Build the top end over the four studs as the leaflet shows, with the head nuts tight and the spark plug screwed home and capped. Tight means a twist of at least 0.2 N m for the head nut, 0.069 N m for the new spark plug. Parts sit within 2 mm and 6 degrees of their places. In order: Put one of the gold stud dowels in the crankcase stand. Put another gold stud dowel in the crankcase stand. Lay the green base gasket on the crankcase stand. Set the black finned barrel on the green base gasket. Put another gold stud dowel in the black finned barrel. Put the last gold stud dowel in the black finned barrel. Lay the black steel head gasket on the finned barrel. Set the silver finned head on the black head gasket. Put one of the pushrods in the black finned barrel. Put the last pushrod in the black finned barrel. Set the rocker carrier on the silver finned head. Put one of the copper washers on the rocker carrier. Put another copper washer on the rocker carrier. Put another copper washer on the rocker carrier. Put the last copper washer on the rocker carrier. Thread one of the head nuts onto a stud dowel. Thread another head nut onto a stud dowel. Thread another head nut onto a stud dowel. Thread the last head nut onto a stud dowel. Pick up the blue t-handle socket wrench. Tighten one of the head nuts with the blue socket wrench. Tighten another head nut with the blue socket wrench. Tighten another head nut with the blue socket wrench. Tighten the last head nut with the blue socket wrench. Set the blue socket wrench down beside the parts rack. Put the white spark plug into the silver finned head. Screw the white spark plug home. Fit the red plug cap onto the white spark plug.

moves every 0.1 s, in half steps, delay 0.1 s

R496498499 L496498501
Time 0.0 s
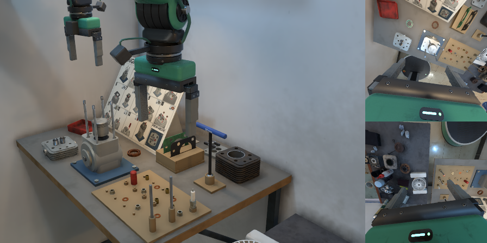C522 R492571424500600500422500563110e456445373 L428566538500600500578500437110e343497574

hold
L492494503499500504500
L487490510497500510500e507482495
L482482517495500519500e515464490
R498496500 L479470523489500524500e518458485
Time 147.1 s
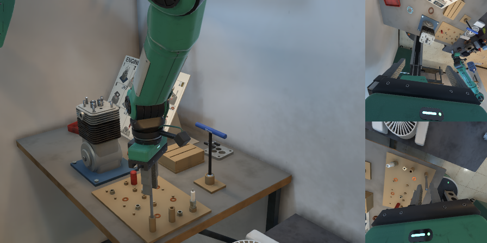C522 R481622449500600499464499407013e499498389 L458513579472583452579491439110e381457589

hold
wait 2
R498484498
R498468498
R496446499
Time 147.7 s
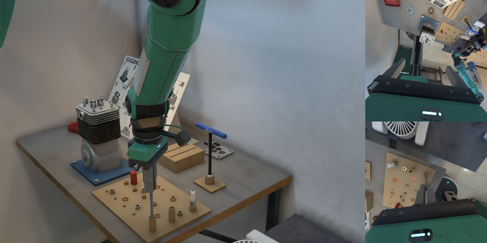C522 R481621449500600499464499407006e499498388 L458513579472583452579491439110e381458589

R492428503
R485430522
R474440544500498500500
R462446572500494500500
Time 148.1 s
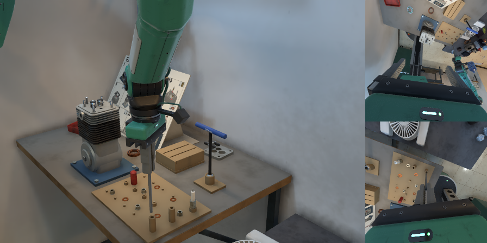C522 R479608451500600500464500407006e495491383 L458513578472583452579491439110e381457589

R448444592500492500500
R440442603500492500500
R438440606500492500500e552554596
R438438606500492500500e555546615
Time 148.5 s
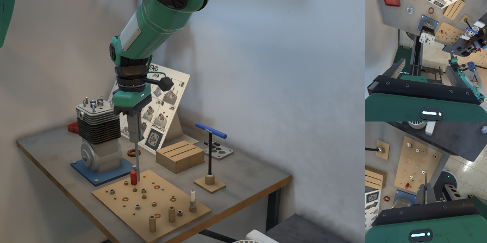C522 R468594472500600500470500405006e504502398 L458513579472583452579491439110e381458589

R442438607500492500500e549542632
R440440607500490500500e541538646
R438440608502490500500e532528653
R436436606502492500500
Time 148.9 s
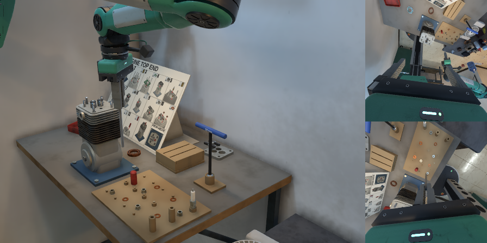C522 R457583493500600499475499403006e512509421 L458513579472583452579491439110e381457589

R438432604500492500500
R440434605500492500500
R442438605500492500500
R442440605500492500500
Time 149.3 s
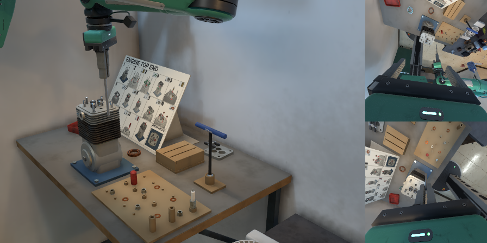C522 R445569516500600500482500402006e514511455 L458513579472583452579491439110e381457589

R441444599500492500500e468476630
R450464586502492500500
R461492568502494500500
R474528544
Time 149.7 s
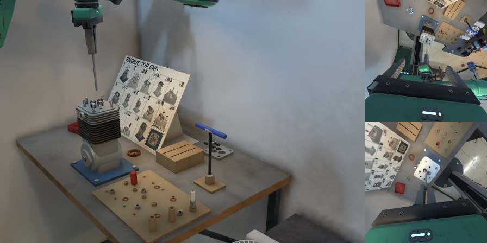C522 R433558537501600499488499401006e508507483 L458513579472583452579491439110e381457589

R485552524
R493550509
R496534501
R497516496
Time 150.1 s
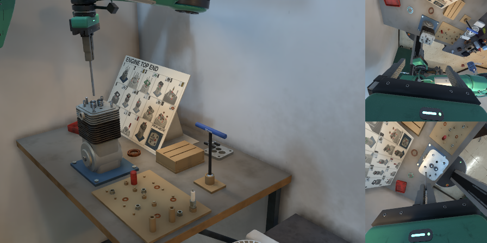C522 R430566544501600499489499401006e504512489 L458513579472583452579491439110e381457589

hold
R496498499500498500500
hold
hold
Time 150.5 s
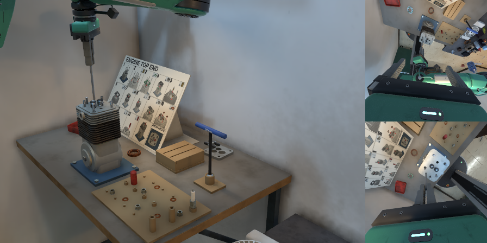C522 R430569544500600500489500401006e504513489 L458513579472583452579491439110e381457589

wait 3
R498498498
R500500498
hold
R498498498
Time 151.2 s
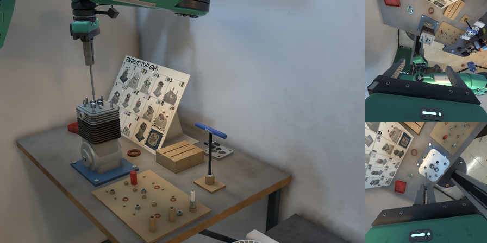C522 R430569544500600500490500401006e504513489 L458513579472583452579491439110e381457589

hold
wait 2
R496502501
R494506501
R494508499
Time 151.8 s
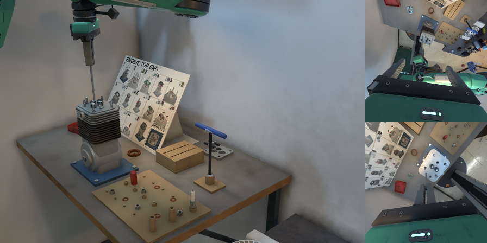C522 R430569544500600500490500401006e504513489 L458513579472583452579491439110e381457589

R496508499
R498508498
R498508500
R498506500
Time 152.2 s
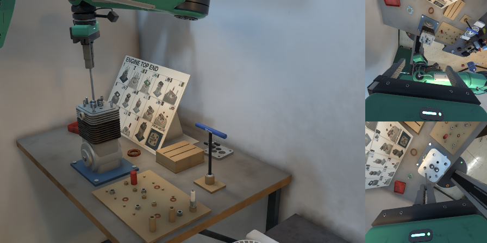C522 R429571544500600500490500401006e503515489 L458513579472583452579491439110e381457589

hold
hold
R498508498
R500518498
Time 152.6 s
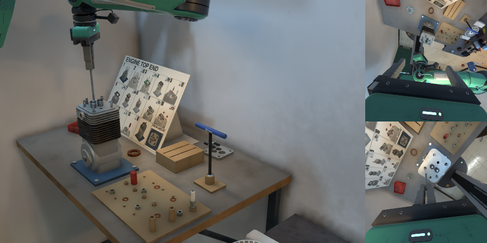C522 R429573544500600500490500401006e503516489 L458513579472583452579491439110e381457589

R500530498
R500540498
R500550498
R500556500
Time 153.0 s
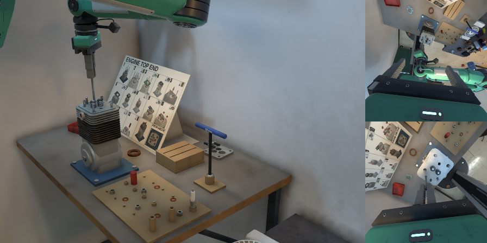C522 R430580544500600500490500401006e503519488 L458513579472583452579491439110e381457589

R500560498
R500558498e493522497
R500546498
R498532498
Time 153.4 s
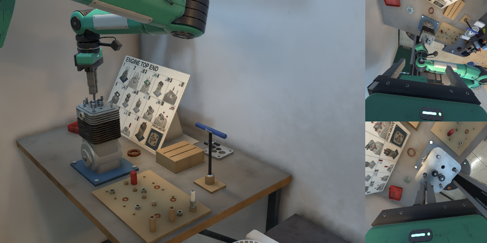C522 R430593544500600500490500401006e501525486 L458513579472583452579491439110e381457589

R498522498
R498514498
R500506498
hold
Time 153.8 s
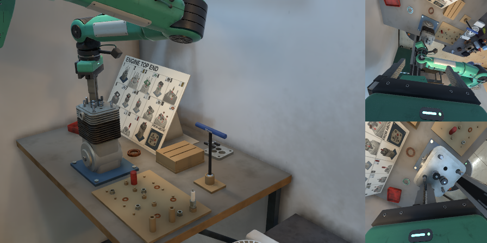C522 R430597544500600500490500401006e501527486 L458513579472583452579491439110e381457589

hold
R499498496500500500510
hold
R498498498
hold
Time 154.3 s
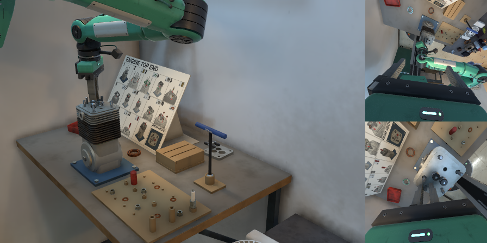C522 R430598544500600500490500401016e501527485 L458513579472583452579491439110e381457589

hold
hold
hold
R498488498
R498474500
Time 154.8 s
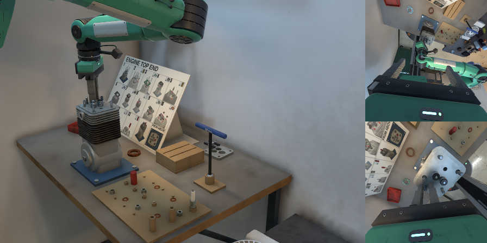C522 R430597544500600500490500401016e501527486 L458513579472583452579491439110e381457589

R505456503500502500500
R517448504500504500500
R541464504500510500500
R568486509500516500500
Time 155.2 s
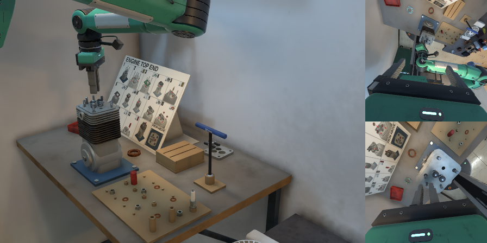C522 R432589544500600500488500401016e503523485 L458513579472583452579491439110e381457589

R597504513500520500500
R617510516500522500500
R628512516500524498500
R628510516500526498500e518482455
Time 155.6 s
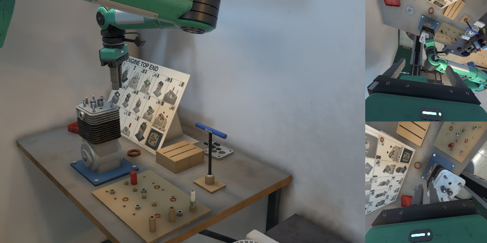C522 R452589547500600500474500403016e508520474 L458513579472583452579491439110e381457589

R626510519500526500500e513484466
R624514519500526500500
R624516519500526498500
R626514517502526498500
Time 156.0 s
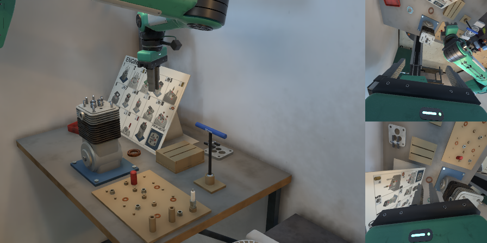C522 R484593551499600499454499411016e511517465 L458513579472583452579491439110e381457589

R626512517502526498500
R624512517500526498500
R617518516500526498500e493504523
R607528513502524498540e492506529
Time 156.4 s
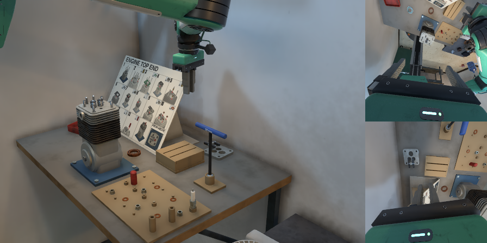C522 R508596555500600499439499421016e511517464 L458513578472583452579491439110e381457589

R582548509502518498540
R555568506500512498540
R527582504500506498540
R508590503502502498540
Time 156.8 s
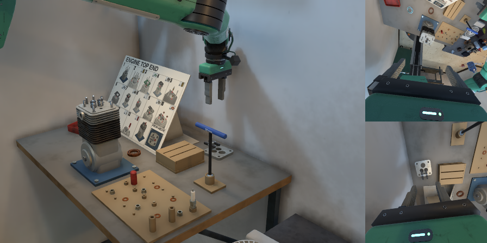C522 R528606557500600499428499430058e509521470 L458513579472583452579491439110e381457589

R498596502
R498596500
R496590501500500500500
R498580500e457542551
